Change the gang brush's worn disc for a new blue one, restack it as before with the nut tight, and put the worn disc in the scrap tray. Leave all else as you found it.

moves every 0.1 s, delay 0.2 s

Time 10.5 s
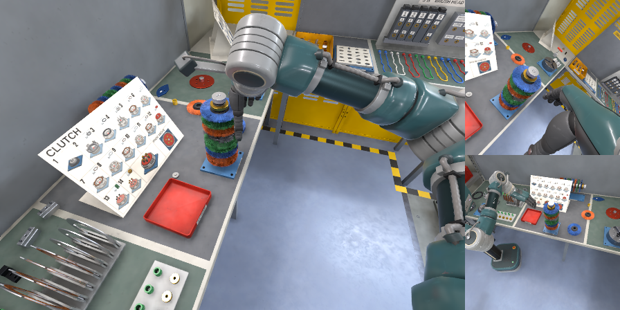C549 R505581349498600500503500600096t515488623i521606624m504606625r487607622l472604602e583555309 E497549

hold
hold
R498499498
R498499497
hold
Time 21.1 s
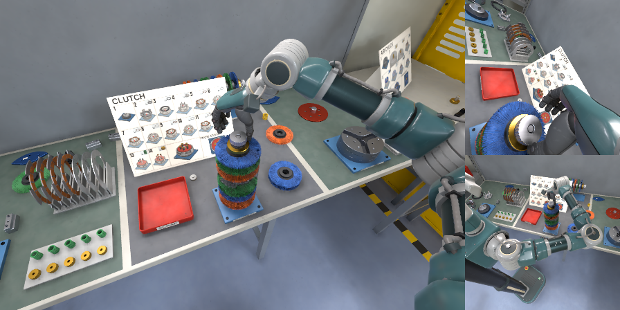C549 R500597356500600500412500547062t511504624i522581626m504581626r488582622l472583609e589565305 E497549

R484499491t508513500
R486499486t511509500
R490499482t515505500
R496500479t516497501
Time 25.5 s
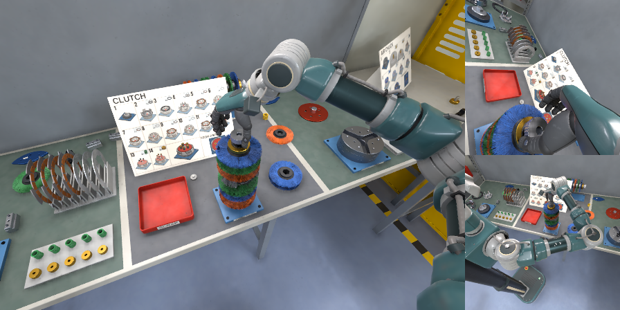C549 R501596354500600500412500547067t530499624i522581626m504581626r488582622l472583609e591565304 E497549

R488499508t489511501
R483499504t490515500
R482499497t495518500
R483499490t501518500
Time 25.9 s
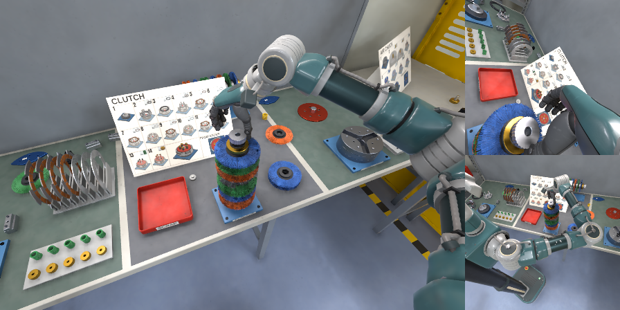C549 R498596357500600500411500547066t510500624i522581626m504581626r488582622l472583609e587564306 E497549

R487499484t508515500
R492499480t512510501
R500500479t516501502
R508501482t513492503
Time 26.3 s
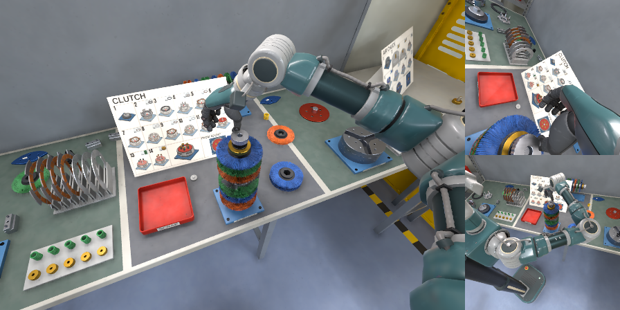C549 R494595353500600500411500546040t505526621i522581626m504581626r488582622l472583609e587564306 E497549

R514502489t510485502
R517503497t503482502
R519502504t497481501
R520501506t495485501
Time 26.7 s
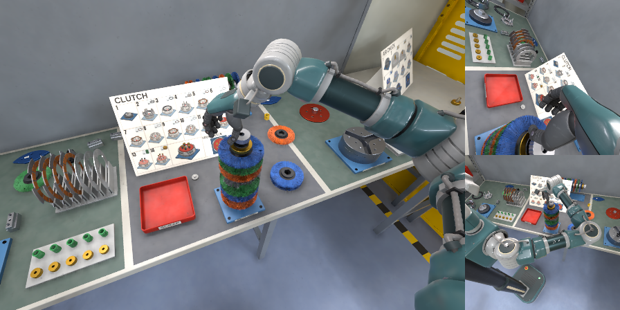C549 R498595349500600500411500547046t527520623i522581626m504581626r488582622l472583609e592564305 E497549

R518499501t492493500
R512498493t492499500
R506497491t493505500
Rt495506500
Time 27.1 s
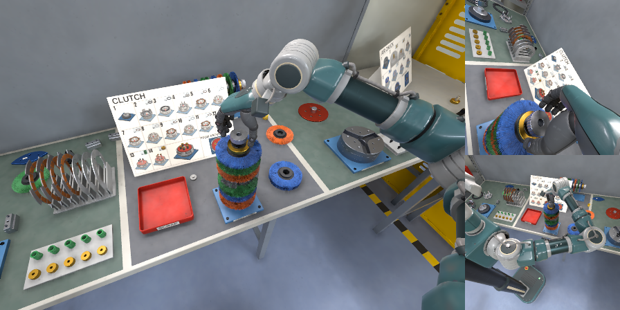C549 R505595349500600500412500547061t520505624i522581626m504581626r488582622l472583609e596565300 E497549

Rt498506500
hold
Rt500503500i499497499m500497499r500497500l500498500
Rt500505500i499495499m500495499r500495500l500496500
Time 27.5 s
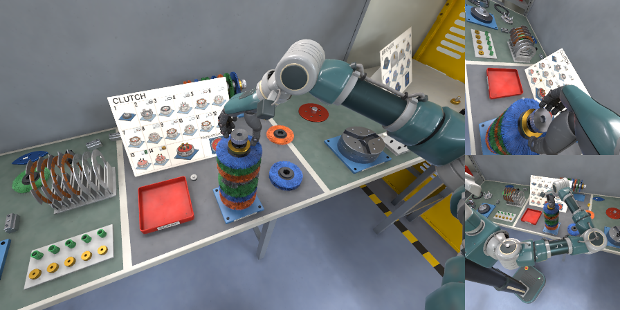C549 R506594348500600500412500547054t515512624i522581626m504581626r488582622l472583609e597565299 E497549

Rt500505500i500495500m500495500r500495500l500496500
Rt500504500i500495500m500496500r500495500l500496500
Rt500504500i500496500m500496500r500495500l500496500
Rt500504500i500501500m500495500r500495500l500496500
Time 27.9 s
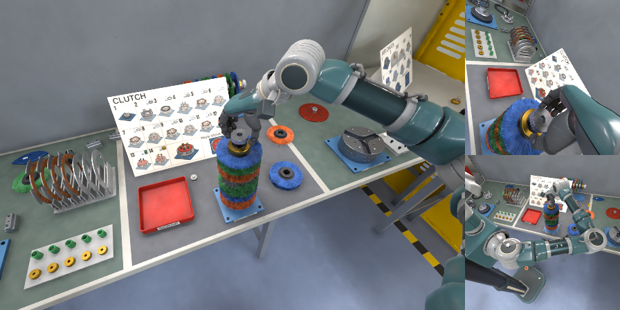C549 R506594348500600500412500547044t515517624i521576625m504576625r488576622l472579609e597565299 E497549

Rt500504500i500501500m500496500r500495500l500496500
Rt500502500i500498500m499500500l500495500
Rt500510498i500494499m500498499
Rt501517497i500490499m500496499
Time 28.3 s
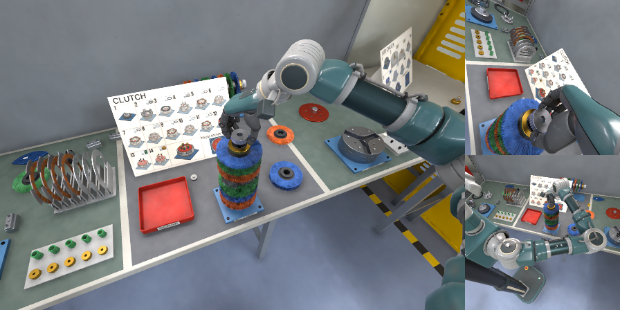C549 R506594348500600500412500547040t515519624i521575625m504573625r488570622l472573609e597565299 E497549

R499499499500499500500t501519495i500490498m500495498
R499498499500492500500t501513498i500492499m500494499r500499500l501499500
R499498499500484500500i499491499r500498500
R499497499500481500500
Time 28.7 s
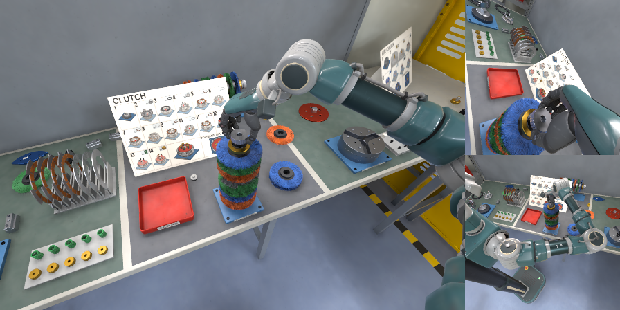C549 R506594348500600500409500542037t515522624i521574625m504573625r488569622l472571609e597565300 E497549

R499497499500480500500t500514497l500499500
R499497499500480500500t500516496i500490498
R499497499500481500500t501518496i500489498m501494498
R499497499500488500500t501519496m501493498
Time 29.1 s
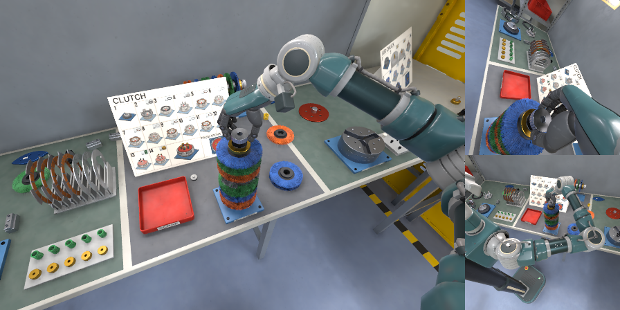C549 R506593348500600500401500514037t515521624i521574626m504573626r488568622l473570609e594566302 E497549

Rt501516497e498497502
Rt501518496
hold
R499498499t501515497i499490498m500494498
